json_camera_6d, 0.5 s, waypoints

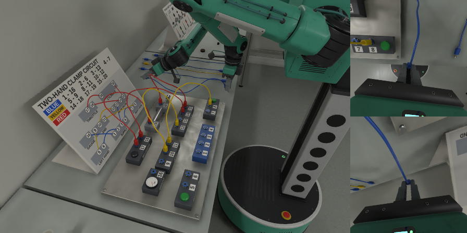R -144 -198 1164, -78 32 54, -35 50 -79, 12. L 240 -135 1083, 0 76 65, 42 -59 69, 12. Base. Camera 684, -1 -76 -65
{"right": {"position": [-0.144, -0.198, 1.164], "rotation": [0.527, 0.805, 0.273, -0.348, 0.498, -0.794], "gripper": 0.012}, "left": {"position": [0.240, -0.135, 1.083], "rotation": [-0.908, -0.271, 0.319, 0.419, -0.589, 0.691], "gripper": 0.012}, "base": [0.000, 0.000, 0.000]}

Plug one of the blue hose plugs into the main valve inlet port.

{"right": {"position": [-0.093, -0.303, 1.121], "rotation": [0.248, 0.943, -0.223, -0.659, -0.004, -0.752], "gripper": 0.000}, "left": {"position": [0.181, -0.163, 1.053], "rotation": [-0.902, -0.381, 0.202, 0.405, -0.591, 0.698], "gripper": 0.000}, "base": [0.000, 0.000, 0.000]}
